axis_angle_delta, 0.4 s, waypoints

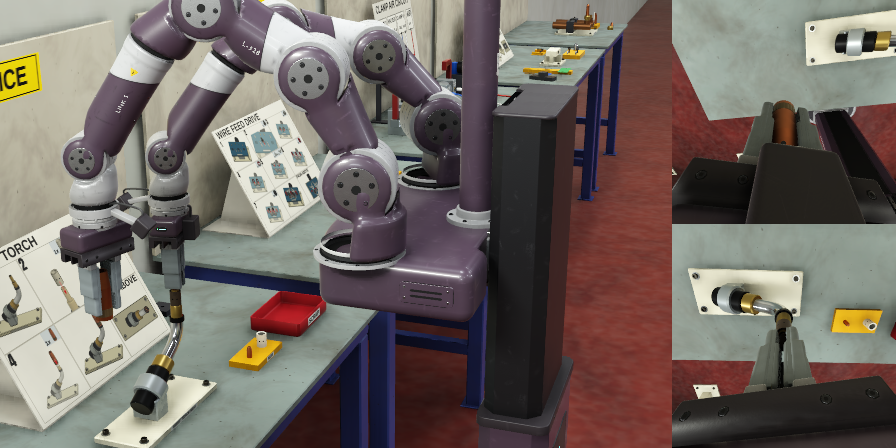R 455 34 1018, 0 0 -100, 20 -98 0, 8. L 424 292 1082, 0 0 -100, -30 -95 0, 25. Base. Camera -404 1474 1668, 34 -88 -32, -93 -36 -1

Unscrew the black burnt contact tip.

right position: 0.1 0.1 0.4; rotation: 0.22 -0.97 -0.06 0.4; gripper: 0.0
left position: 0.0 0.0 0.0; rotation: 1.00 -0.01 -0.01 0.1; gripper: 0.0
